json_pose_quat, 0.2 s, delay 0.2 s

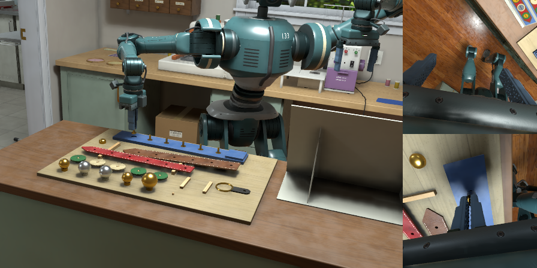R 167 -488 63, 0 0 -100, -85 53 0, 5. L 363 204 322, 0 0 -100, 0 -100 0, 110. Base. Camera 1588 -613 581, -90 24 -35, 23 97 6
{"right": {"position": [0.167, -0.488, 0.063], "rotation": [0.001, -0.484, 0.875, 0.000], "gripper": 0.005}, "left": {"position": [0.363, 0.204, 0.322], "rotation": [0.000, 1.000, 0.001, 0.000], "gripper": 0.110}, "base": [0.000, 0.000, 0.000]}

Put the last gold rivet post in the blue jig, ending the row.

{"right": {"position": [0.165, -0.488, 0.059], "rotation": [0.000, -0.483, 0.875, 0.000], "gripper": 0.000}, "left": {"position": [0.364, 0.204, 0.322]}}
